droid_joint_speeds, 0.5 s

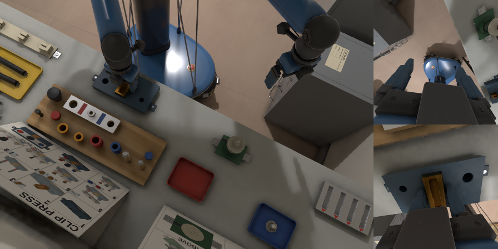R joints 6 -14 102 0 -88 43, 341 -241 40, 0 0 -100, -75 -66 0, 48. L joints -4 21 90 0 -111 4, 553 186 203, 0 0 -100, 0 -100 0, 94. Torso joints 830. Base. Camera 812 -277 1011, -26 17 -95, 36 93 7

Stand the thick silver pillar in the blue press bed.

[0.01, 0.00, 0.13, 0.00, -0.13, -0.01, 0.49, 0.00, 0.00, 0.00, 0.00, 0.00, 0.00, 0.00, 0.000, 0.000, 0.000, 0.000]
